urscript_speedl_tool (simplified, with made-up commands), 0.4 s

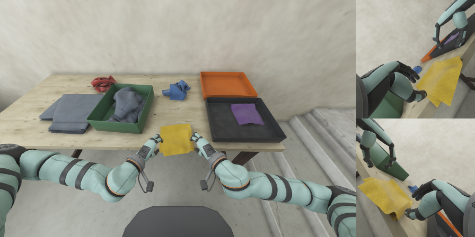R 69 458 238, -28 81 52, -33 -59 74, 32, tips 12 18 104, 18 61 105, 4 63 105. L -81 463 233, 27 81 52, -30 58 -76, 31, tips 13 -17 104, 18 -60 105, 3 -61 105. Base. Head 0 40. Camera 1319, 0 77 64, 100 0 0

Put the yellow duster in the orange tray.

right: speedl(in_tool([-0.022, 0.070, 0.019, 0.46, 0.07, 0.14]), a=5)
right: rq_move(167)
right: set_thumb([-0.001, -0.011, 0.002])
right: set_index([0.000, 0.006, 0.002])
right: set_middle([0.000, -0.003, 0.001])
left: speedl(in_tool([-0.028, -0.063, 0.013, -0.44, 0.05, -0.23]), a=5)
left: rq_move(159)
left: set_thumb([0.000, 0.007, 0.003])
left: set_index([0.000, -0.010, 0.000])
left: set_middle([0.001, -0.005, 0.000])
set_base([0.000, 0.000, 0.000])
set_head([0.00, 0.00])
